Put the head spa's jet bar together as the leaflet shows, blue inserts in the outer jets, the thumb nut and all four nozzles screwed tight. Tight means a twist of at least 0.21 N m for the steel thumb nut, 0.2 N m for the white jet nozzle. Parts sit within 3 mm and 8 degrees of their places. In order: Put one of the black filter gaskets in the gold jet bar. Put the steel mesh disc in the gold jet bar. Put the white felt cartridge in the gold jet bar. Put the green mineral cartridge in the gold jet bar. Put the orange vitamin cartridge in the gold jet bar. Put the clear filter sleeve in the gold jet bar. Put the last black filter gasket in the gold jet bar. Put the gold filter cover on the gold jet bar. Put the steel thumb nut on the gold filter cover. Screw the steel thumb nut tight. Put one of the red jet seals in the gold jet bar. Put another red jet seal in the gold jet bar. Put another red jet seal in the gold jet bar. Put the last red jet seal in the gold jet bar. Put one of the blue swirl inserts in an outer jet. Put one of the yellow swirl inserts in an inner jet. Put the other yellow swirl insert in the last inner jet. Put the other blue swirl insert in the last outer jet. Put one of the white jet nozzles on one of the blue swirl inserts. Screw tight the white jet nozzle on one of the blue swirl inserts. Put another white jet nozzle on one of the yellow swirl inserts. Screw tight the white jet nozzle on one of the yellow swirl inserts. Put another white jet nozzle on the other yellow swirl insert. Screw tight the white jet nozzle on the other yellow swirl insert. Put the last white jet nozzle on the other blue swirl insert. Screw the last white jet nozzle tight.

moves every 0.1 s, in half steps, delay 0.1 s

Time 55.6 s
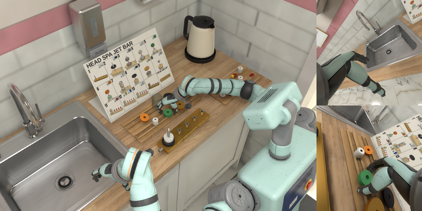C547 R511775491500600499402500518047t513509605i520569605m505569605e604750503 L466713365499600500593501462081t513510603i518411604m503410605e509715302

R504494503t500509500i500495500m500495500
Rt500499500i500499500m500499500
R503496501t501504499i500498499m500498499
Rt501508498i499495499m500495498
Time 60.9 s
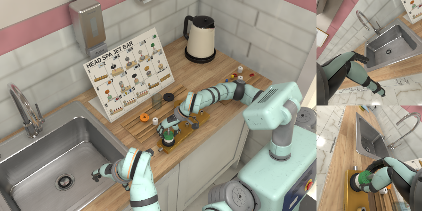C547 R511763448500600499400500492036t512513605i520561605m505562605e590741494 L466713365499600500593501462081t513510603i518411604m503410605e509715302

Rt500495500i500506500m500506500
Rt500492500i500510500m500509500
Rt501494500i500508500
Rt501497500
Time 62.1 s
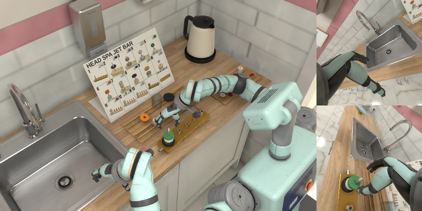C547 R510747450500600500400500491055t513505605i520573605m505573605e588731493 L466713365499600501593501462081t513510603i518411604m503410605e509715302

R454532560513486511500
R449540568516486512500
R449540572514484513500
R450540570513484511500
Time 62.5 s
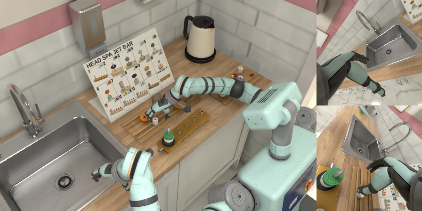C547 R499752463493599509402495480055t513506605i520573605m505573605e587737492 L466713365499600500593501462081t513510603i518411604m503410605e509715302

R452538566515486510500
R459534558514488513500
R470528549513488511500
R481526531508492507500
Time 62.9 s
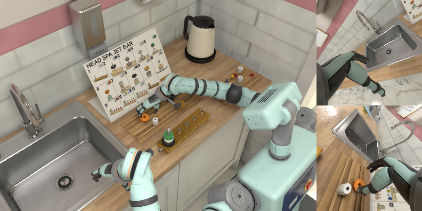C547 R488761478484597517406490469055t513506605i520573605m505573605e585742489 L466713365499600500593501462081t513510603i518411604m503410605e509715302

R492524514
R497512504
hold
R504496500
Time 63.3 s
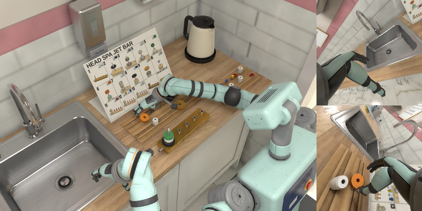C547 R484766483481596520407489465055t513506605i520573605m505573605e584745487 L466713365499600500593501462081t513510603i518411604m503410605e509715302

hold
hold
hold
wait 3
R504508503
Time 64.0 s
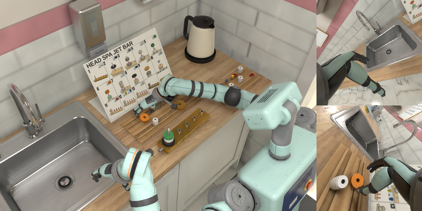C547 R484766483481596520407489465055t513506605i520573605m505573605e584745487 L466713365499600500593501462081t513510603i518411604m503410605e509715302

R503518505501500502500
R503524505
R502526503
R503526501
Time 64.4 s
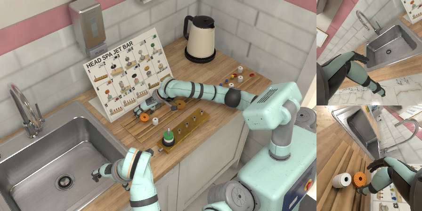C547 R484770484480596520407488465055t513506605i520573605m505573605e585747487 L466713365499600500593501462081t513510603i518411604m503410605e509715302

R503522498t500502500i500497500m500497500
R503512498t500507500i500491500m500492500
Rt500511500i500488500m500488500
Rt500511500i500488500m500488500
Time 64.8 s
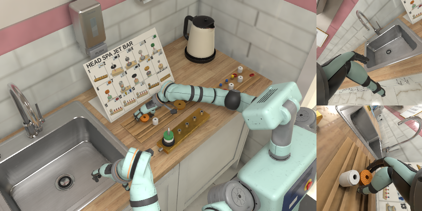C547 R484776484480596520407488465046t513509605i520568605m505568606e585750487 L466713365499600500593501462081t513510603i518411604m503410605e509715302

Rt500509500i500495500m500494500
Rt500500499i500499500m500500499
Rt500504499i499498499m500499499
Rt501508498i499495499m500496498
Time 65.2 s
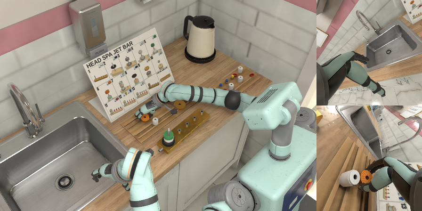C547 R484776484480596520407488465036t513514605i520563606m505562606e585750487 L466713365499600500593501462081t513510603i518411604m503410605e509715302

Rt501511499m500495499
R504494500t501512498i499494499m500494499
R504478500t501515497i499492498m500493498
R507462496
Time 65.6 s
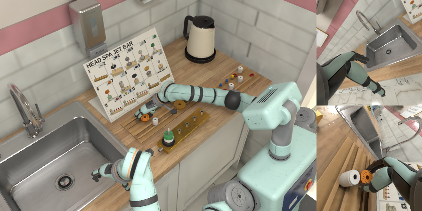C547 R484775484480596520407488465034t513515604i520562605m505561605e585749487 L466713365499600500593501462081t513510603i518411604m503410605e509715302

R519452478495500496500t501517497i499490499m500491498
R533446456493500492500
R543442441491500492500
R548438434489500488500
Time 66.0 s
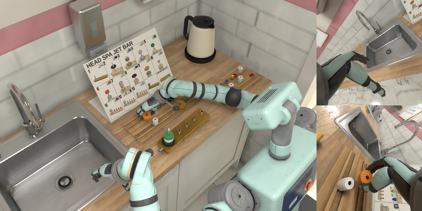C547 R487766479483597518407490465034t513515604i520561606m506561605e586746489 L466713365499600500593501462081t513510603i518411604m503410605e509715302

R552436434489500488500
R553434436487500489500
R554434437486500487500
R554436437488500486500
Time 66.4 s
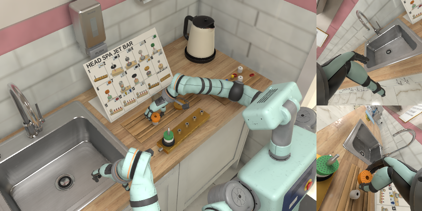C547 R498753464490599510406494466034t513515605i520561606m506561605e587739491 L466713365499600500593501462081t513510603i518411604m503410605e509715302

R551442444489498488500
R542452453491498492500
R533468465492500493500
R525484475494500494500
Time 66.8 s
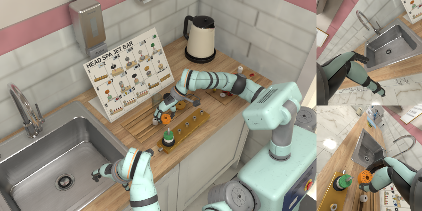C547 R509741452498600502406499466034t513515605i520561606m506561605e587730492 L466713365499600500593501462081t513510603i518411604m503410605e509715302

R513502486
R506512494
R503508498
hold
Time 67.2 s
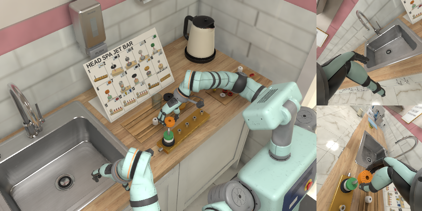C547 R512741448500600500406500466034t513515605i520561606m506561605e588729493 L466713365499600500593501462081t513510603i518411604m503410605e509715302

hold
hold
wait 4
R500514500
R498530501
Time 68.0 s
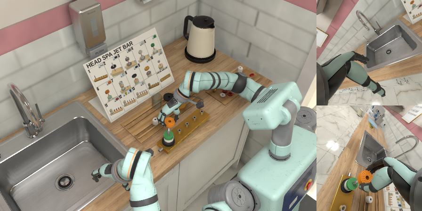C547 R512742448501600499406500466034t513515605i520561606m506561605e588730493 L466713365499600500593501462081t513510603i518411604m503410605e509715302

R500528500
R502522499
R503520498
R503520498
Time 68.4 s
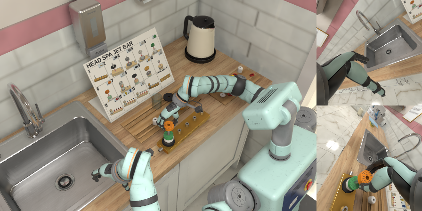C547 R511748448501600500406500466034t513515605i520561606m506561605e588734493 L466713365499600500593501462081t513510603i518411604m503410605e509715302

R503518501
R504520503
R504522503
R503524501
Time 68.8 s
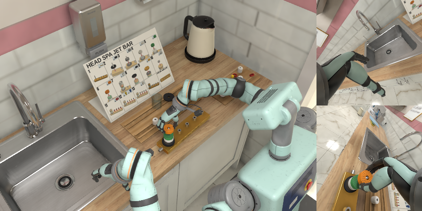C547 R511753448500600500406500466034t513515605i520561606m506561605e589738493 L466713365499600500593501462081t513510603i518411604m503410605e509715302

R501526502
R501522502
R504512503
hold
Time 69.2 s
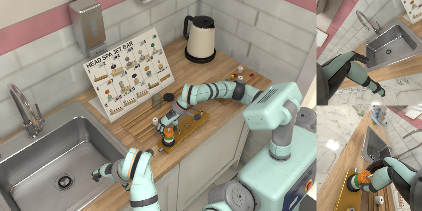C547 R511759448500600500406500466034t514514605i520561606m506560605e589742494 L466713365499600501593501462081t513510603i518411604m503410605e509715302

hold
R501498502t500513497i500493498m499494498
Rt500504500i500498500m500498500
Rt500499500i500501500m500501500
R503498501t500499500i499502500m500502500
Rt500498500i499503500m500503500
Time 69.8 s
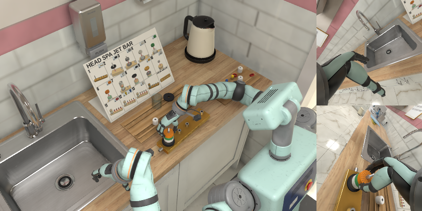C547 R511759448500600500406500466034t514514605i521561606m505560606e590742494 L466713365499600500593501462081t513510603i518411604m503410605e509715302

Rt500498500i500503500m500503500
Rt499495500i500507500m500507500
Rt499492500i500510500m500510500
Rt499494500i500507500
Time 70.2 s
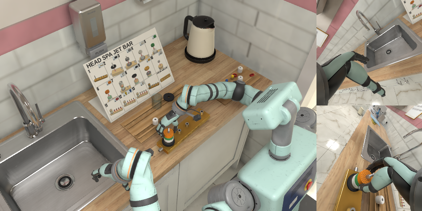C547 R511760449501600500406500466042t514511605i520566606m505565606e590742494 L466713365499600500593501462081t513510603i518411604m503410605e509715302

Rt499497500
R502492499
R502472499
R503450501
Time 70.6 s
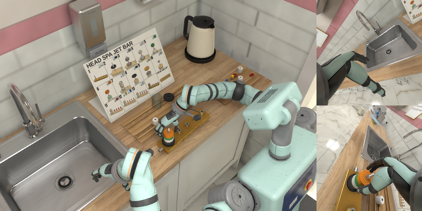C547 R510759448501600500406500466055t513505605i520572606m505573606e589742494 L466713365499600500593501462081t513510603i518411604m503410605e509715302

R502434508t500501500
R502432520500502500500t500497500i500504500m500504500e494464497
R494462551500514500500t500496500i500505500m500505500
R487498583500526500500i500503500m500503500
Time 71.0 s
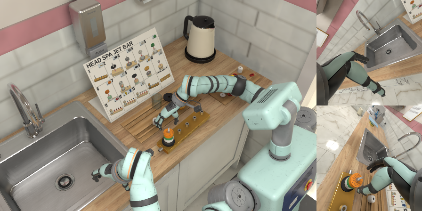C547 R510747451501600499406500467056t513505605i520573606m505574606e588734493 L466713365499600500593501462081t513510603i518411604m503410605e509715302

R483512597500528500500t500495500i500504500m500504500
R483516597501526502500
R484514594501526502500
R483514592501528502500
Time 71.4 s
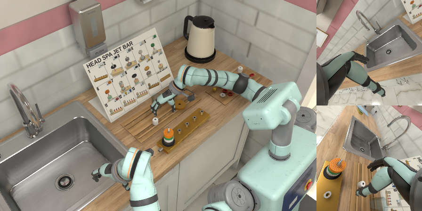C547 R506748471501600499401501486067t513499605i520579606m506579606e592734497 L466713365499600500593501462081t513510603i518411604m503410605e509715302

R481516596501528502500
R481516596501526502500
R482514590503526501500
R484514578503524501500
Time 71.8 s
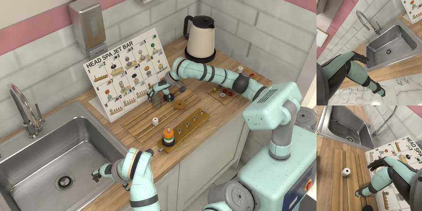C547 R501753494500600498400500509068t513498605i520579606m506580606e592734497 L466713365499600500593501462081t513510603i518411604m503410605e509715302

R490516552503514501500
R497516527
R501510511501502502500
hold
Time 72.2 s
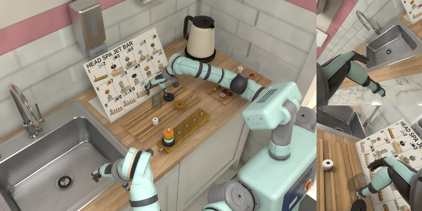C547 R498756504501600499402501517068t513498605i520579606m506580606e591734496 L466713365499600500593501462081t513510603i518411604m503410605e509715302

hold
hold
hold
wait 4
R503508501
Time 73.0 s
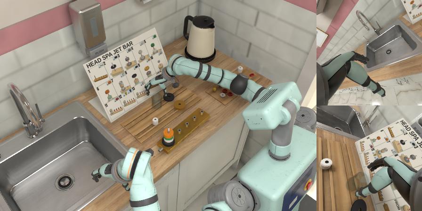C547 R498757504500600499402500518068t513498605i520579606m506580606e591735496 L466713365499600500593501462081t513510603i518411604m503410605e509715302

R504522503
R504526503
R505526502
R504526500
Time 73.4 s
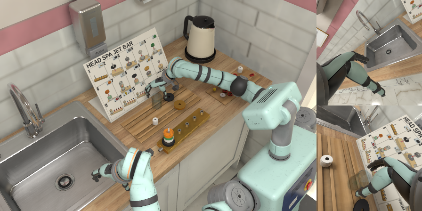C547 R498762505500600499402500518068t513498605i520579606m506580606e592738496 L466713365499600500593501462081t513510603i518411604m503410605e509715302

R504520500t500502500m500498500
R503510498t500507500i500494500m500492500
R502500499t500511500i500491500m500489500
Rt500510500i500491500m500488500
